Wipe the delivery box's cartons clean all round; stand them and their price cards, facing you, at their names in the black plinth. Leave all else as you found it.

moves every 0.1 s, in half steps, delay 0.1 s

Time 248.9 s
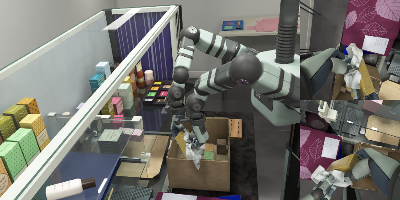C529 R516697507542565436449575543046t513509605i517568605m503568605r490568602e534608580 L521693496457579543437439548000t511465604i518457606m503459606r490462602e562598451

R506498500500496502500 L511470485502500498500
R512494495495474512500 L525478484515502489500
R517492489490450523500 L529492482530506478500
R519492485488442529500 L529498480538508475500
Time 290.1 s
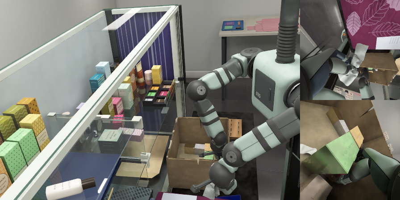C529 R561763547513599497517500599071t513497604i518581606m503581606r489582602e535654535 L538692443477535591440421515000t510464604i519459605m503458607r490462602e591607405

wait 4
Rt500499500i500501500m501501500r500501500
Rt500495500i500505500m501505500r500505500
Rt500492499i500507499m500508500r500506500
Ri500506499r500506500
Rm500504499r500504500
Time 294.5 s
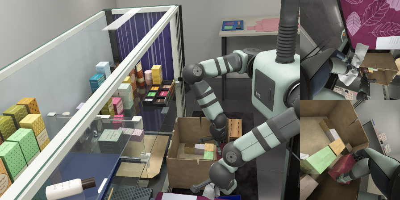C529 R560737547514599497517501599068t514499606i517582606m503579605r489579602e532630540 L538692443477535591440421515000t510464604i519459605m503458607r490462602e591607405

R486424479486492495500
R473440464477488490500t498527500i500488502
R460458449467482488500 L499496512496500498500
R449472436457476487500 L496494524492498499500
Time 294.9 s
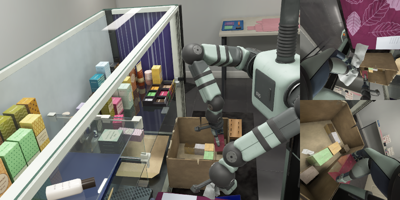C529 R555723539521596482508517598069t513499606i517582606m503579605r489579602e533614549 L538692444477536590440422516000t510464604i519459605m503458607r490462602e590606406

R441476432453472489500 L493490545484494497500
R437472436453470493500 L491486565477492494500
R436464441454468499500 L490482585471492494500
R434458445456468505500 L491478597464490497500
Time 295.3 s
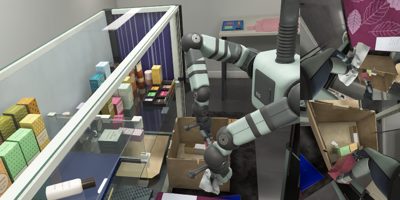C529 R541717523533583456488550586069t513499606i517582606m503579605r489579602e534607560 L536690457474551582436427525000t510464604i519459605m503458607r490462602e587601411

R432450451459466509500 L495470601460486503500
R431446457461466513500t497527500 L499462600461484511500
R435444461463468515500 L503460596465486519500
R441444466467470516500 L504462588470486524500
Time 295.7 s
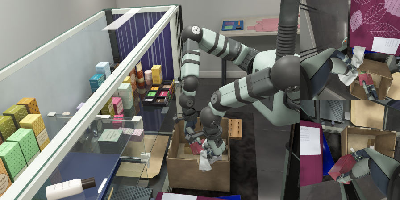C529 R525705512539571442463570561069t512499606i517582606m503579605r489579602e536602569 L535684478462569561438432539000t510464604i519459605m503458607r490462602e582589428

R450452474473476514500 L497476574476488524500i497518491
R465464483479482512500e502504526 L488494559483492519500
R477478488488488507500e499506518 L479514544491496513500t506472485
R489490493494496502500e498504504 L476528530496498506500
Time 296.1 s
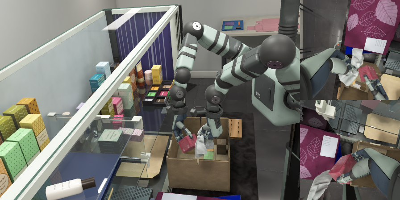C529 R517697508543565437449575543069t512499606i517582606m503579605r489579602e537602575 L532682492448570548446429545000t510464604i518459605m503458607r490462602e578584444

Re500502500 L479528520
L487520511
L496510504
Rt500527500r500492501
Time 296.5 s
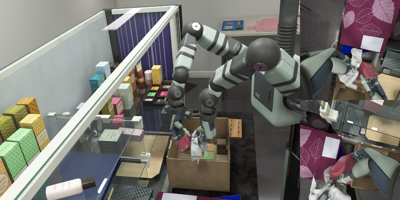C529 R516697507543564437449575542069t512499606i517582606m503579605r489579602e537601575 L528687495447570548446429545000t510464604i518459605m503458607r490462602e573587448

hold
hold
hold
hold
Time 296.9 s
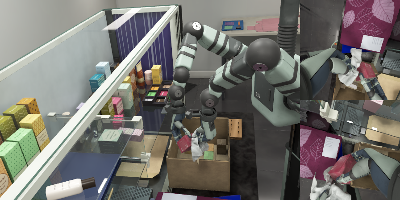C529 R516697507542564436449575542069t512499606i517582606m503579605r489579602e537602575 L528687495447570548446429545000t510464604i518459605m503458607r490462602e573587448

Rr500494500
R504498498
hold
hold
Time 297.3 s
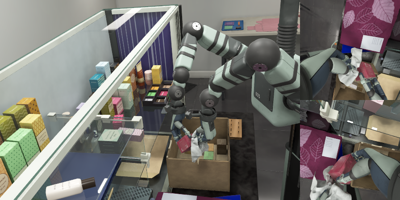C529 R516697507543564437449575542069t512499606i517582606m503579605r489579602e537602575 L528687495447570548446429545000t510464604i518459605m503458607r490462602e573587448

hold
hold
hold
hold
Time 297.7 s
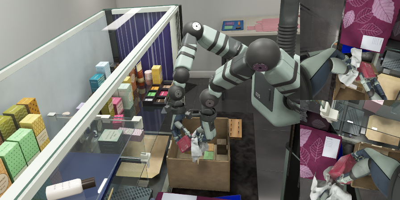C529 R516697507543564436449575542069t512499606i517582606m503579605r489579602e537602575 L528687495447570548446429545000t510464604i518459605m503458607r490462602e573587448

hold
hold
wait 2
L502502502
L500504502
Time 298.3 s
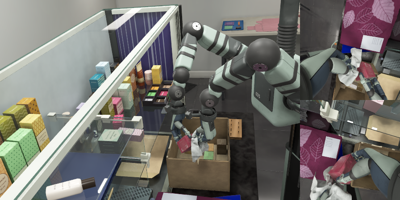C529 R516697507543564436449575542069t512499606i517582606m503579605r489579602e537602575 L528687495447570548446429545000t510464604i518459605m503458607r490462602e573588448

L498504502500498500500
L496506504
L496508504
Rt502530499i500485502m500490499r501495500 L498508504
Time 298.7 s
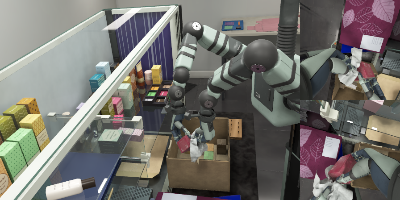C529 R516697507543564436449575542069t512499606i517582606m503579605r489579602e537602575 L527689496447570547446429544000t510464604i518459605m503458607r490462602e571589449

L498508504502498498500
L496506504
L496506504
L498508504
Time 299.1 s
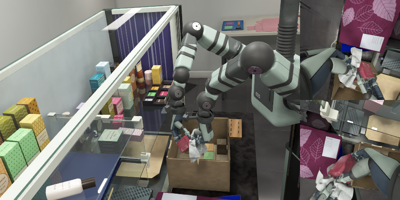C529 R516697507543564436449575542068t514499606i517582606m503579605r489579602e537602575 L526691497447570547444429543000t510464604i518459605m503458607r490462602e569590450

L498508504
L496508504500498500500
L496508504
L504498500
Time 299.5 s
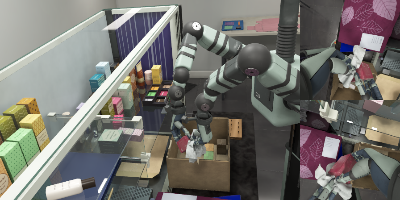C529 R516697507542565437449575543068t514500606i517583606m503580605r489580602e537602575 L525693497447571547444429543000t510464604i518459605m503458607r490462602e568592451

hold
hold
hold
L502498500
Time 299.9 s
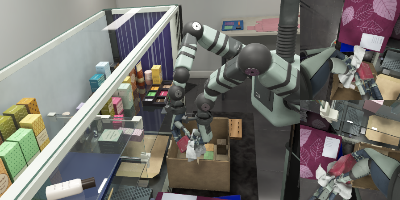C529 R516697507542565437449575542068t514500606i517582606m503580605r489579602e537601575 L525692497447570547444429543000t510464604i518459605m503458607r490462602e568591451

hold
hold
hold
hold
